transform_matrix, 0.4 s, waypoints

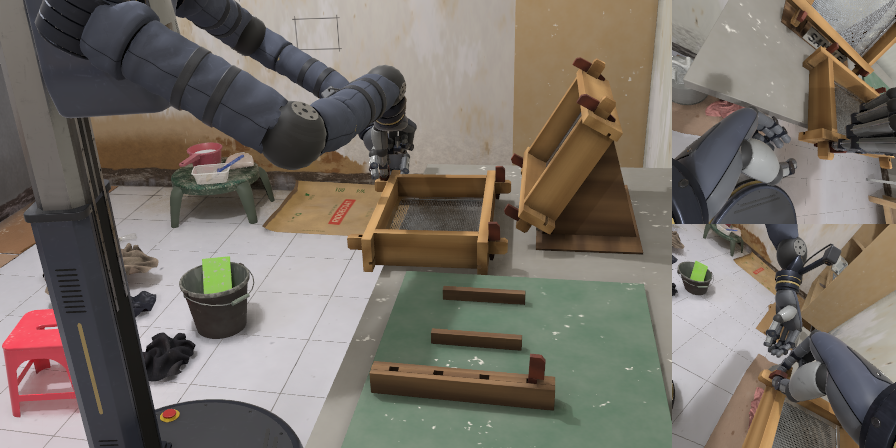R 472 121 894, -5 4 -100, 18 98 3, 0, tips 16 36 124, 16 55 125, 7 45 63, -10 43 56, -22 41 51. L 469 197 844, -24 -90 -37, -86 3 50, 24, tips 15 -27 124, 21 -67 125, 4 -66 125, -13 -67 122, -28 -69 109. Camera 472 -1287 1413, -7 91 -41, 100 4 -8
right matrix: -0.982 0.183 -0.047 0.472 0.182 0.983 0.036 0.121 0.052 0.026 -0.998 0.894; gripper: 0.000; thumb: 0.016 0.036 0.124; index: 0.016 0.055 0.125; middle: 0.007 0.045 0.063; ring: -0.010 0.043 0.056; little: -0.022 0.041 0.051
left matrix: 0.440 -0.865 -0.241 0.469 -0.440 0.026 -0.898 0.197 0.783 0.501 -0.369 0.844; gripper: 0.024; thumb: 0.015 -0.027 0.124; index: 0.021 -0.067 0.125; middle: 0.004 -0.066 0.125; ring: -0.013 -0.067 0.122; little: -0.028 -0.069 0.109

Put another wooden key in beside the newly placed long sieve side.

right matrix: -0.982 0.183 -0.047 0.472 0.182 0.983 0.035 0.121 0.053 0.026 -0.998 0.898; thumb: 0.016 0.043 0.121; index: 0.017 0.047 0.122; ring: -0.010 0.043 0.057
left matrix: 0.440 -0.865 -0.241 0.469 -0.440 0.027 -0.898 0.197 0.783 0.501 -0.369 0.844
